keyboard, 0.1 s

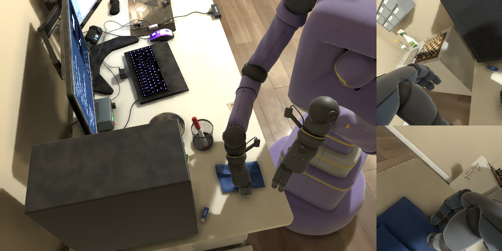R 116 1079 489, 0 100 3, 14 3 -99, 13, tips 17 25 105, 26 54 106, 7 54 106. L 212 829 412, 0 100 0, 57 0 82, 83, tips 17 11 104, 26 -92 107, 7 -92 107. Camera 1095, -6 82 57, 100 7 0

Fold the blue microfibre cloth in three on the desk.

R> w2 x7 thumb 0 2 0 index 0 -1 0 middle 0 -1 0
